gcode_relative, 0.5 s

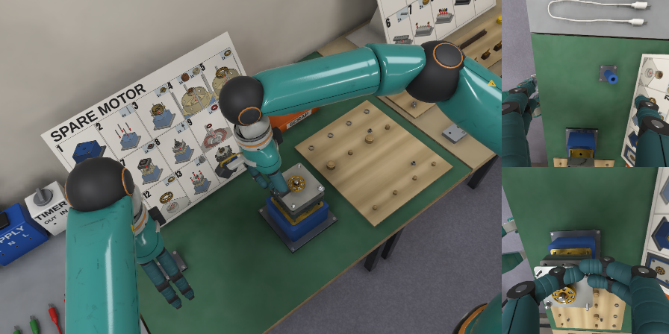R 565 -18 127, -8 -6 -100, 97 -25 -7, 0, tips 0 -10 130, 12 1 127, -12 9 131. L 596 225 173, 0 0 -100, 97 -25 0, 126, tips 0 76 146, 12 -74 147, -12 -74 147. Base. Camera 277 262 778, 44 -36 -82, -75 -65 -11

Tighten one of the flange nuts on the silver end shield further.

T1 G91 G1 X3.0 Y-2.2 Z-0.4 A-1.9 B-2.4 C-32.9 S0.0
T1 M100 (thumb) 0.0 -4.2 4.2
T1 M100 (index) 0.0 -1.2 -0.1
T1 M100 (middle) 0.0 3.7 3.0
T2 G91 G1 X0.0 Y0.0 Z0.0 A0.0 B0.0 C0.0 S125.8
